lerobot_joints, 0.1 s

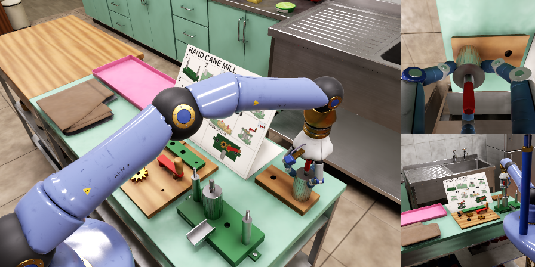R joints 3 64 -31 45 28 76 -83, 674 -160 92, 0 0 -100, 53 85 0, 42, tips 0 -29 146, 26 15 146, -25 14 146. Torso joints 584. Base. Camera 116 -414 720, 49 59 -64, 74 -67 -5
{"j1.pos": 3.2, "j2.pos": 64.0, "j3.pos": -31.2, "j4.pos": 45.0, "j5.pos": 28.5, "j6.pos": 76.3, "j7.pos": -83.1, "grip.pos": 30, "thumb_x.pos": 0.0, "thumb_y.pos": -28.6, "thumb_z.pos": 145.7, "index_x.pos": 26.2, "index_y.pos": 15.2, "index_z.pos": 145.7, "middle_x.pos": -24.6, "middle_y.pos": 14.1, "middle_z.pos": 146.0, "t1.pos": 583.7, "forward.pos": 0.0, "left.pos": 0.0, "turn_left.pos": 0.0}

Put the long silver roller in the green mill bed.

{"j1.pos": 2.9, "j2.pos": 62.5, "j3.pos": -31.4, "j4.pos": 45.7, "j5.pos": 28.1, "j6.pos": 77.0, "j7.pos": -83.1, "grip.pos": 19, "thumb_x.pos": 0.0, "thumb_y.pos": -3.8, "thumb_z.pos": 134.4, "index_x.pos": -4.8, "index_y.pos": -2.2, "index_z.pos": 128.4, "middle_x.pos": 6.4, "middle_y.pos": -3.2, "middle_z.pos": 127.6, "t1.pos": 583.9, "forward.pos": -0.2, "left.pos": -0.2, "turn_left.pos": 0.0}
